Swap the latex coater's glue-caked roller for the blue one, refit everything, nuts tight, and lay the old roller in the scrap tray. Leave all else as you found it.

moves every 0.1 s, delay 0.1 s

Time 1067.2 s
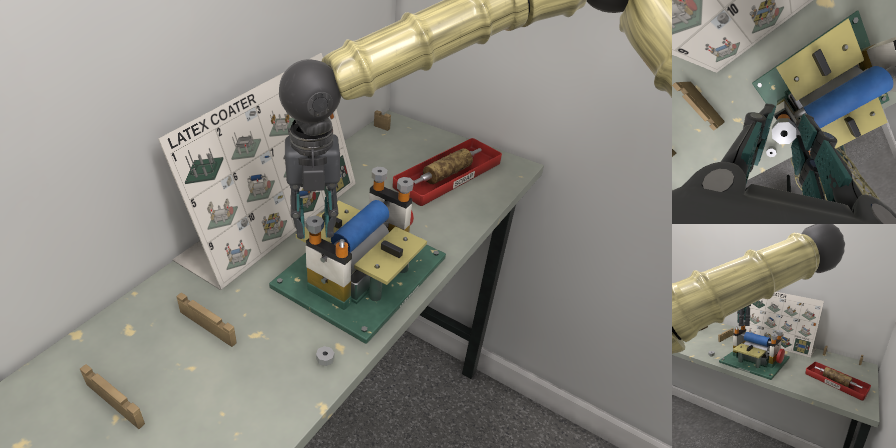C539 R488652439500600500599500516033e600565473

R500500499500448500500
R500500499500449500500e502511505
R500499499500449500500
R500500500500449499500e500510504
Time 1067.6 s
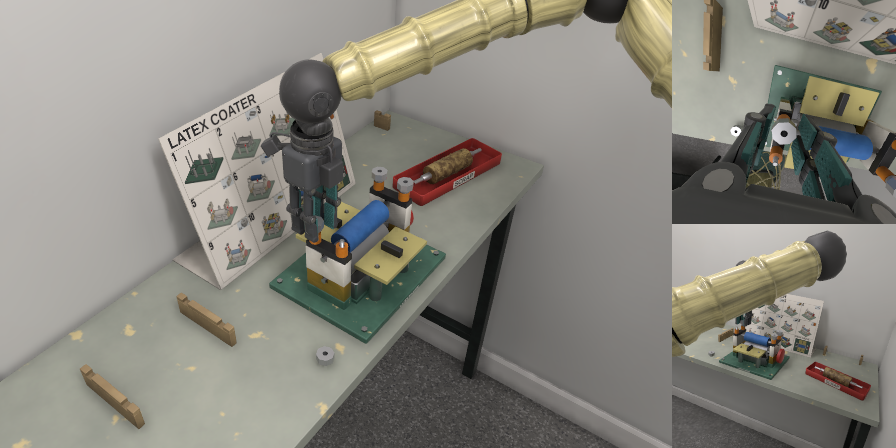C539 R488652439500600500559500581033e601570475

R500500500500449500500
R500500499500449500500e502510504
R500500499500449500500
R500500499500449500500e500509503
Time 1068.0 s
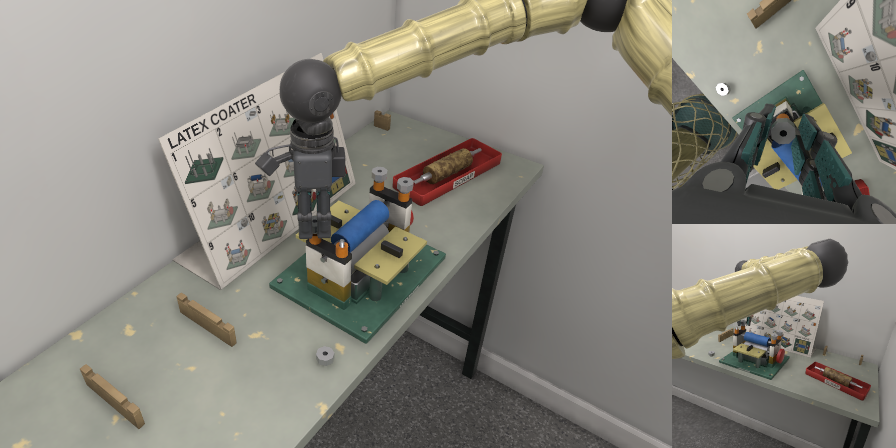C539 R489652439500600500486500599033e601574477

R500499499500450500500
R500500500500450500500e499508502
R500499500500449500500
R500500500500449500500e500508502
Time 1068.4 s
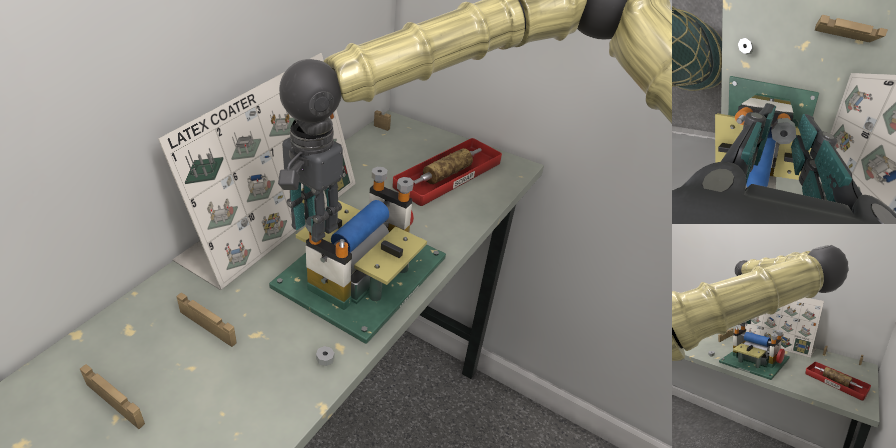C539 R488652439500600500422500562033e601577478

R500499499500449500500
R500500499500449500500e499508502
R500499499500449500500
R500500499500449500500e500507502
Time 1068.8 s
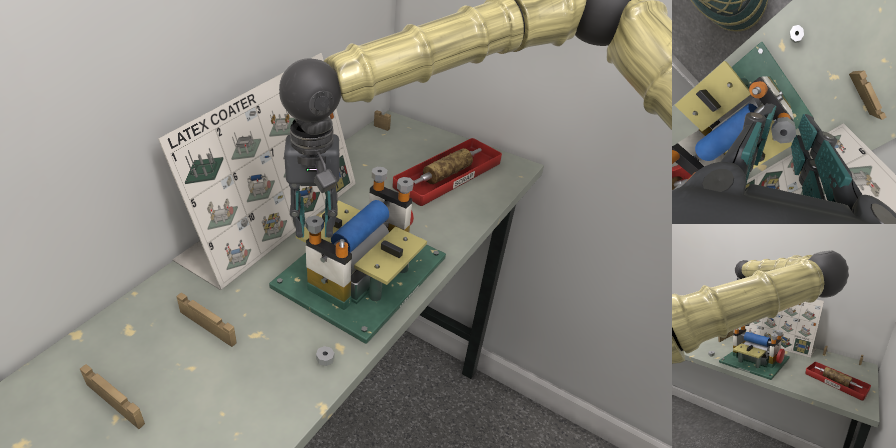C539 R489652439500600500400500490033e601580479

R500500499500449500500
R500500500500449500500e500508502
R500499500500449500500
R500500499500450500500e500507502
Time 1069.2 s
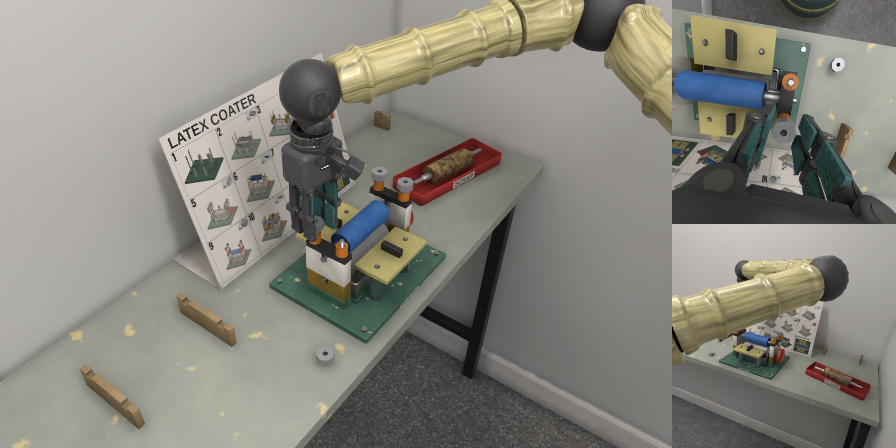C539 R489652439500600500428500430033e601583480

R500499499500450500500
R500500500500464500500
R500500500500485500500
hold
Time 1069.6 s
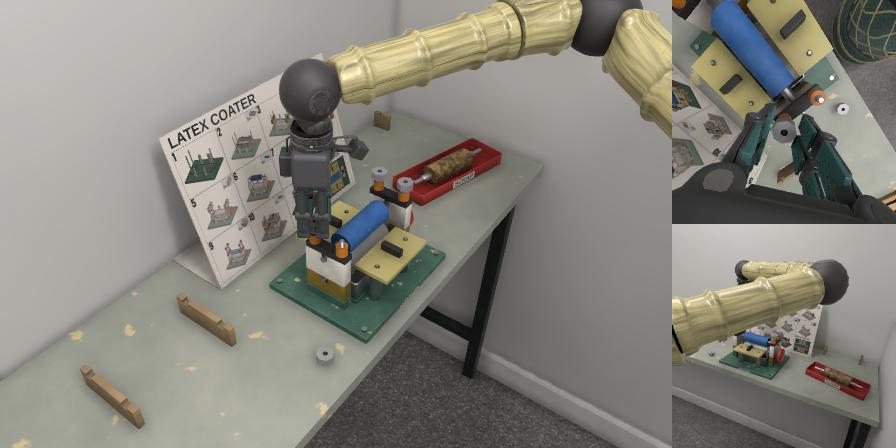C539 R489652439500600500497500400033e601585480

R500499499
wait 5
R500499499500501500466
R500499499500506500500e500501500
R500500499500523500500
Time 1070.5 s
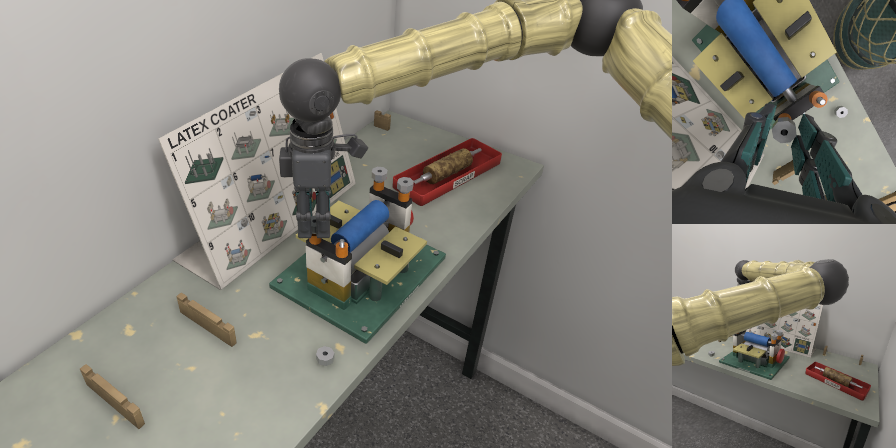C539 R489652439500600500499500400033e601584480

R500500499500541500500e499498499
R500500499501549500500
R500500499500551500500e500496499
R499500498500551500500
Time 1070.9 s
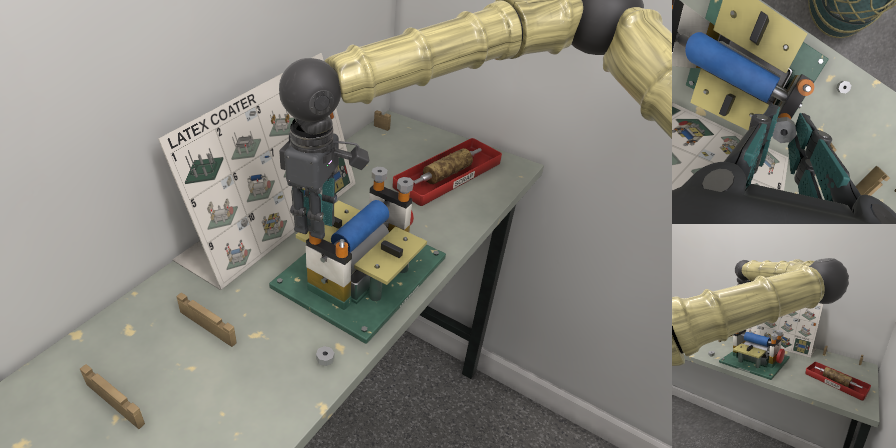C539 R489652439500600500450500413024e601583480

R499500498500551500500e498495498
R499500498500551500500
R499500498500551500500e499494498
R499500498500551500500
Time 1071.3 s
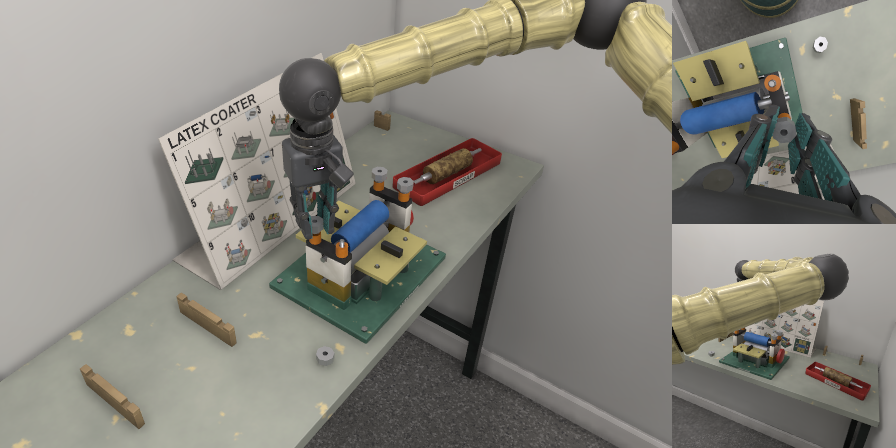C539 R489652439500600500404500473024e601581479

R499500498500551500500e499494498
R499500498501551500500
R499500498501551500500e499494498
R499500498500551500500
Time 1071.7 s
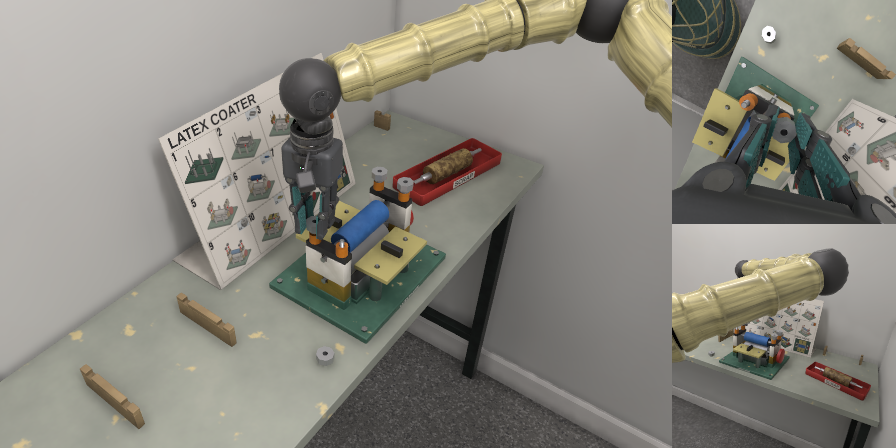C539 R489652439500600500412500547024e601578478

R499500498500550501500e500494498
R499500498500550501500
R499500498500551501500e499493497
R499500498500551500500
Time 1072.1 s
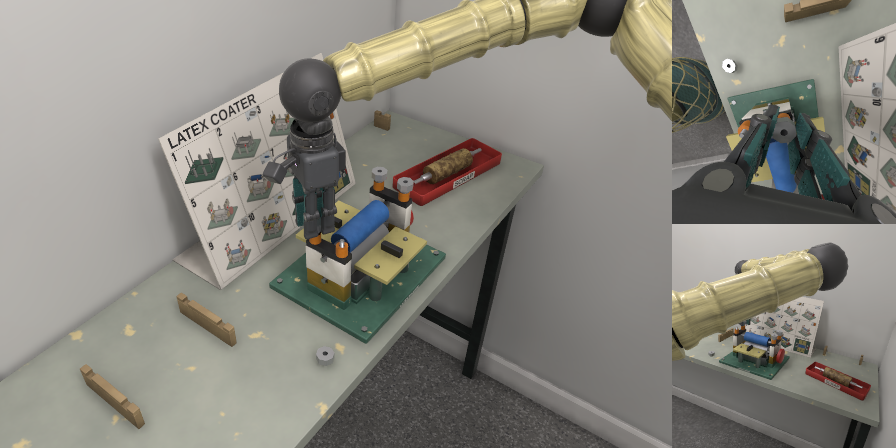C539 R489652439500600500459500591024e601575477

R499500499500551500500e499492497
R499500499501551500500
R499500499501551500500e499492497
R499500499501551501500
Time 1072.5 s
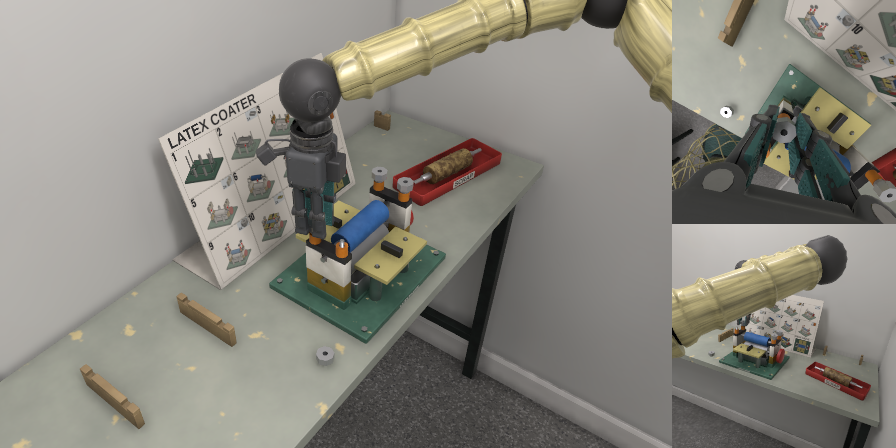C539 R489652439500600500534500594024e600571476

R500500499501551500500e499490496
R500500499500552500500
R499500499500553500500e499489495
R500500499501553500500
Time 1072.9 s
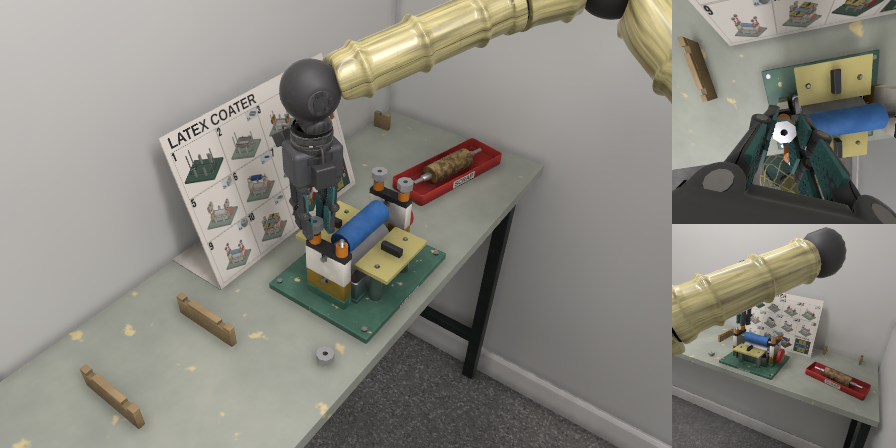C539 R489652439500600499594500535024e600567474

R500500499501553500500e498488494
R500500499500554500500
R500500499500553500500e498488494
R500500499501537500500
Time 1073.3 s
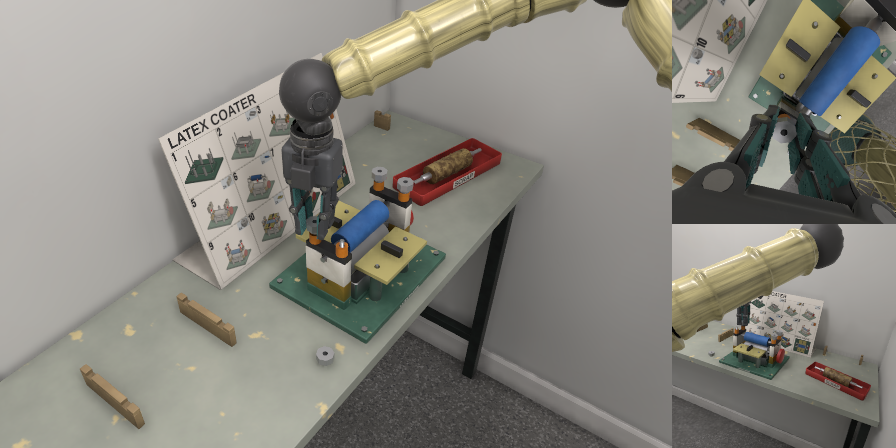C539 R489652439500600500590500456024e600561471

R500500499500516500500
hold
hold
R500500499500498500514
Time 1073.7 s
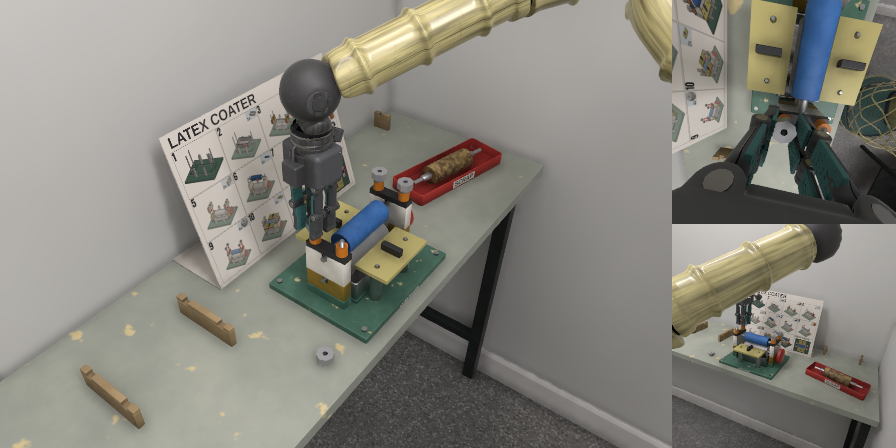C539 R489652439500600500570500429024e599559470

R500500499500493500509
R500500499500476500500e501508504
R500499500500457500500
R500500500500448500500e502514507
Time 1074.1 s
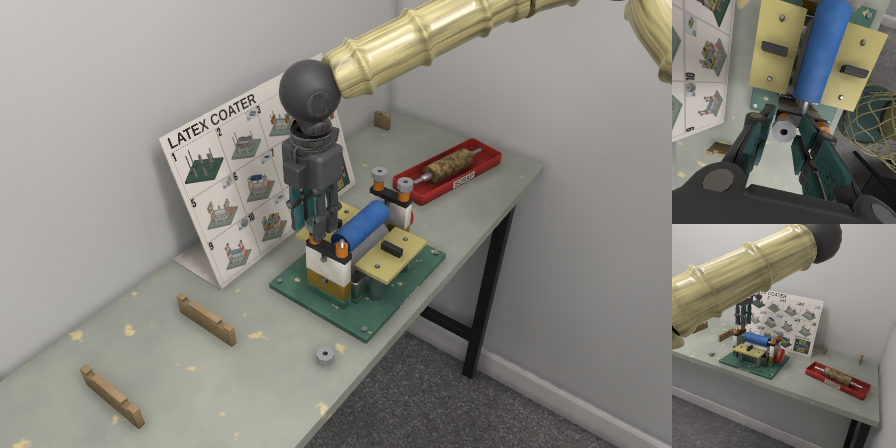C539 R488652439500600500581500442033e599560471

R499500499500447500500
R500500499500447500500e501514506
R500499500500447500500
R500500500500447500500e501513506
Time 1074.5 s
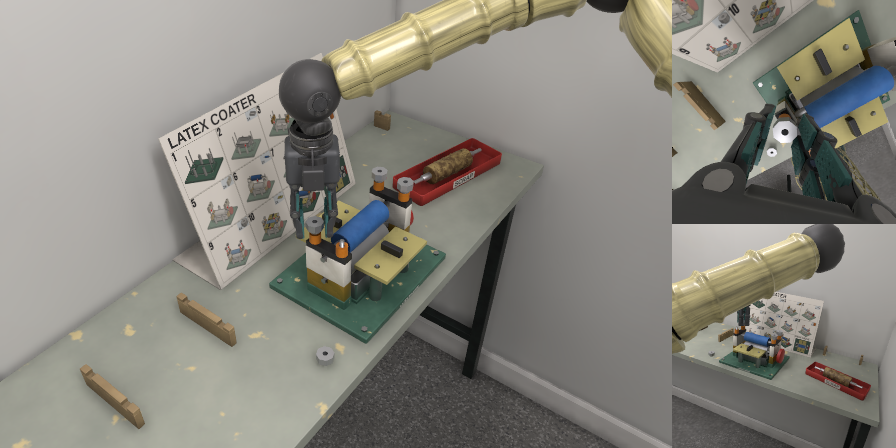C539 R488652439500600500599500516033e600565473

R500500499500448500500
R500501499500449499500e500511504
R500499499500449500500
R500500500500449500500e501510504
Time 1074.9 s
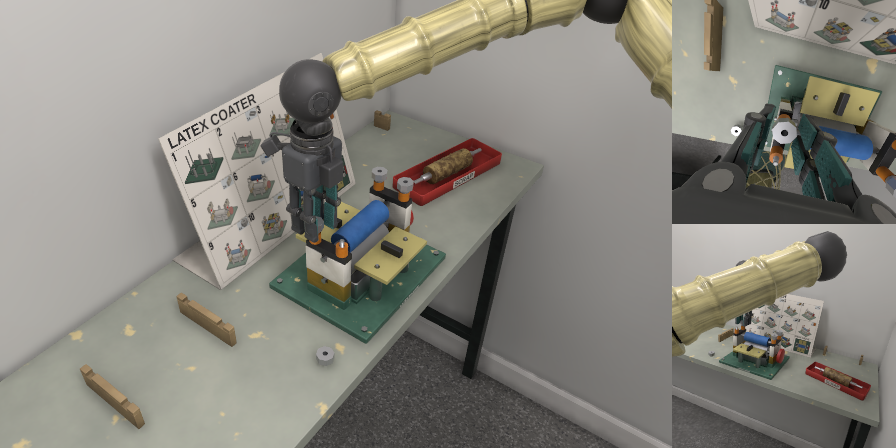C539 R488652439500600500558500581033e600570475

R500499500500449500500
R500500499500450500500e500509503
R500500499500450500500
R500500499500449500500e500509503
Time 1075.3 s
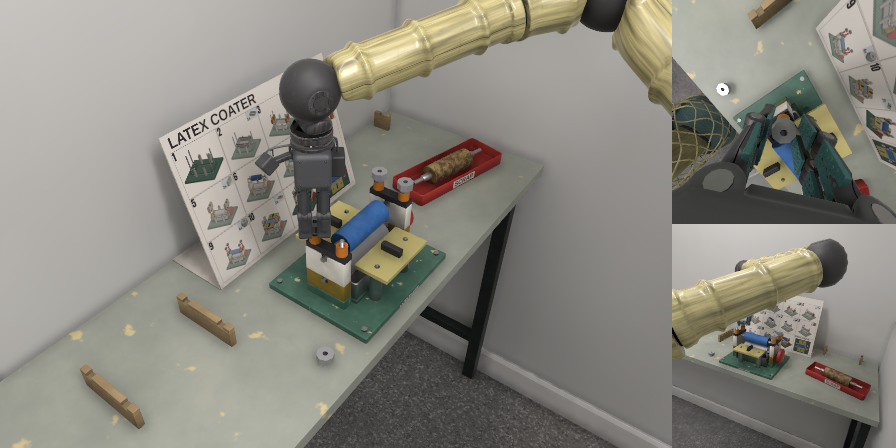C539 R488652439500600500486500599033e601574477

R500499499500449500500
R500500499500449500500e500509503
R500499500500449500500
R500500500500449500500e500508502
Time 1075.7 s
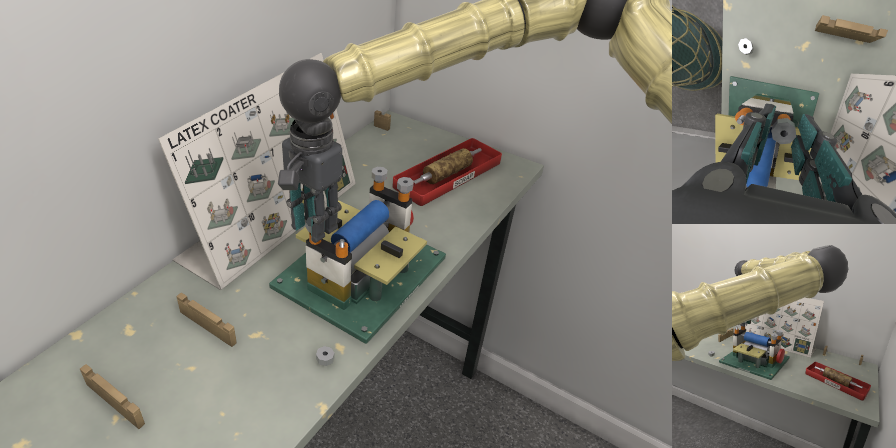C539 R489652439500600500428500569033e601577478

R500500499500449500500
R500500499500449500500e500508502
R500499499500450500500
R500500499500449500500e500507502
